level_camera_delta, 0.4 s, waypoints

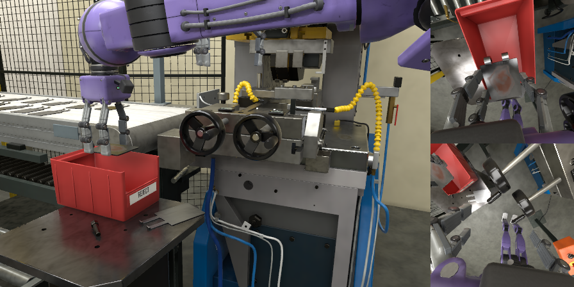R 38 21 831, 0 100 0, 95 0 32, 128. L -256 206 808, 2 100 0, 44 0 90, 80. Camera 1263, 0 25 97, 100 -1 0

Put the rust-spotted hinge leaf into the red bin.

R501500500500500500500 L496502518501500502489
